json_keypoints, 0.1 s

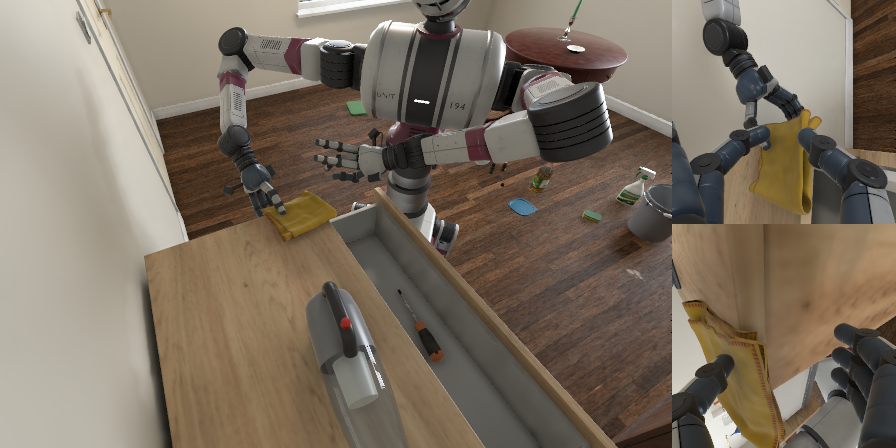R 370 -324 153, 42 66 -62, -34 -52 -78, 91, tips 0 -56 145, 23 53 147, 0 52 147, -23 53 147. L 272 -185 263, 8 -90 -42, -41 36 -84, 25, tips 0 22 145, 23 -101 131, 0 -20 147, -23 -101 131. Camera 962 45 826, -65 -21 -73, -31 95 0
{"right": {"points": [319.3, -403.3, 227.8, 388.9, -295.4, 196.3, 351.3, -353.5, 109.7], "thumb": [0.0, -56.1, 144.9], "index": [23.0, 52.9, 146.8], "middle": [0.0, 52.5, 146.8], "ring": [-23.0, 52.8, 146.6]}, "left": {"points": [262.6, -76.9, 313.0, 262.9, -177.4, 243.8, 281.0, -193.3, 281.2], "thumb": [0.0, 21.8, 145.0], "index": [23.0, -100.6, 131.0], "middle": [0.0, -20.5, 146.5], "ring": [-23.0, -100.6, 131.0]}}

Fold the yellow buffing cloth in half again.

{"right": {"points": [313.0, -412.5, 219.6, 383.2, -303.8, 194.9, 349.4, -356.2, 106.2], "thumb": [0.0, -53.3, 145.0], "index": [23.0, 53.3, 146.7], "middle": [0.0, 52.6, 146.7], "ring": [-23.0, 53.1, 146.5]}, "left": {"points": [262.3, -77.0, 313.1, 262.6, -177.5, 243.9, 280.7, -193.4, 281.4], "thumb": [0.0, 21.5, 144.9], "index": [23.0, -103.6, 128.0], "middle": [0.0, -20.7, 145.9], "ring": [-23.0, -103.3, 128.4]}}
